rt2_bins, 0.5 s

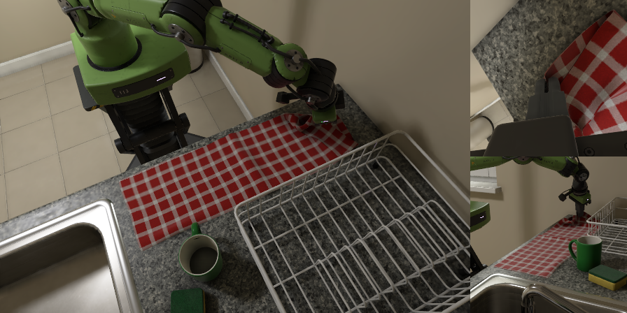R 428 438 967, -13 43 -89, 87 -38 -31, 2. Camera 772 44 1598, -47 17 -87, 43 90 -5

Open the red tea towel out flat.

0 133 123 138 150 149 129 255
